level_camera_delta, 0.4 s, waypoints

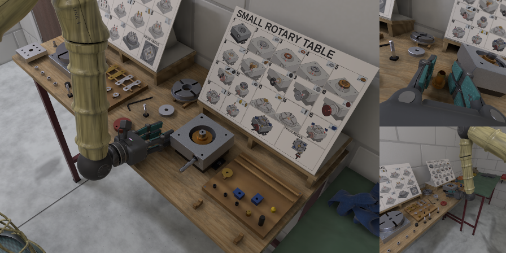R -82 754 707, 69 25 68, 70 0 -71, 38. Base. Camera 1650, 0 71 70, 100 0 0

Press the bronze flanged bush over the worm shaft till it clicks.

R500500500500500500471 B500500500
